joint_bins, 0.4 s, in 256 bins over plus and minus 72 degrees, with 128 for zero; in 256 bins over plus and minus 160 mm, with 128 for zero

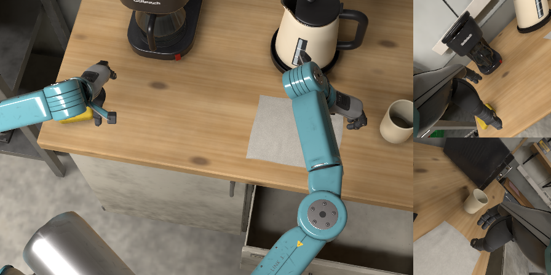R joints 114 37 -96 58 -119 107 -78, 629 -431 1017, 0 0 -100, 3 -100 0, 36, tips 15 22 125, 24 72 126, 6 72 125. L joints 111 29 -72 100 68 -98 66, 558 103 1092, 0 0 -100, -100 0 0, 96, tips 15 12 123, 21 -106 124, 4 -106 125. Torso joints 227. Camera -5 -269 2344, 37 9 -92, 19 -98 -2

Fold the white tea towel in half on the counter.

121 131 127 130 127 121 133 95 128 128 128 128 128 128 128 128 128 128 128 128 128 128 128 128 255 128 128 128 128 128 128 128 128 128 128
